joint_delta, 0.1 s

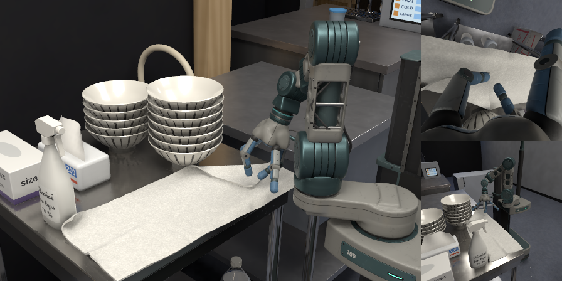R joints 58 79 -8 144 -31 47 -83, 102 -364 878, 33 -18 -93, 79 -48 37, 18, tips 0 -19 158, 124 0 138, 0 18 157, -124 0 138. Torso joints 517. Camera 1116 430 1583, -65 -62 -43, -69 72 1

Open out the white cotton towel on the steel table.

R429587572469450495440501t500500500i500500500m500500500r500500500
